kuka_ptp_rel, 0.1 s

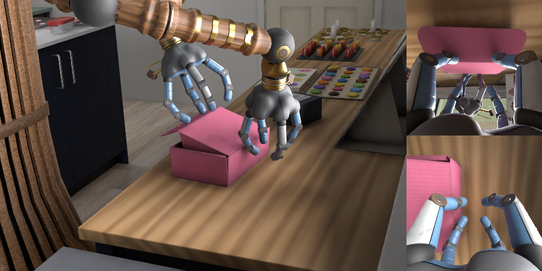R joints 13 76 -102 55 100 -70 89, 790 -1 872, -14 22 -97, 62 -75 -25, 54, tips 0 -37 179, 37 0 178, 0 36 178, -37 -1 179. L joints 29 86 -115 124 42 -76 57, 609 18 959, 49 -5 -87, -54 76 -35, 109, tips 0 67 179, 61 0 179, 0 -62 179, -62 0 179. Torso joints 419. Base. Camera 1202 -1338 1411, -38 86 -34, 92 39 -5

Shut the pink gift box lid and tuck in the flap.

R: GRIP(53.9)
R: SET_ring({ring_x -0.5, ring_y 1.2, ring_z -0.2})
L: PTP_REL {A1 0.08, A2 0.47, A3 1.03, A4 -0.64, A5 4.16, A6 0.50, A7 -2.09}
L: GRIP(128.5)
L: SET_index({index_x 3.2, index_y 0.2, index_z -0.2})
